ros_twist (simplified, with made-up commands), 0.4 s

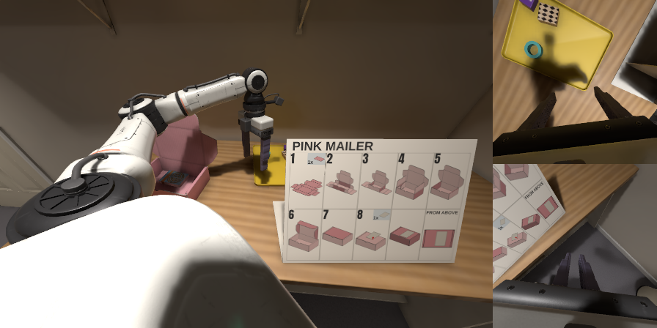R 437 -159 959, 38 8 -92, 0 -100 -9, 20. L 424 443 911, 0 -6 -100, -5 -100 6, 96. Base. Head 54 38. Camera 120 70 1263, 46 64 -61, 81 -58 0

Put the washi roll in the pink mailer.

right_twist: {linear: {x: 0.000, y: 0.000, z: 0.000}, angular: {x: 0.00, y: 0.00, z: 0.00}}
right_gripper: {position: 0.020}
left_twist: {linear: {x: 0.208, y: 0.132, z: -0.034}, angular: {x: 0.06, y: -0.11, z: -0.61}}
left_gripper: {position: 0.096}
cmd_vel: {linear: {x: 0.000, y: 0.000}, angular: {z: 0.000}}
head: {pan: 0.00, tilt: 0.00}
